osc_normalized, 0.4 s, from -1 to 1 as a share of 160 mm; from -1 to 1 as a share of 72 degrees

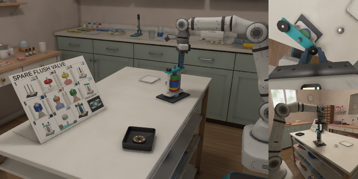R 554 -61 187, 1 0 -100, 42 -91 0, 29. Base. Camera 261 1426 597, 34 -87 -35, -93 -36 0

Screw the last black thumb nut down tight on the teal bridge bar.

[0.000, 0.000, 0.000, 0.000, 0.000, -0.002, 0.19, 0.000, 0.000, 0.000]
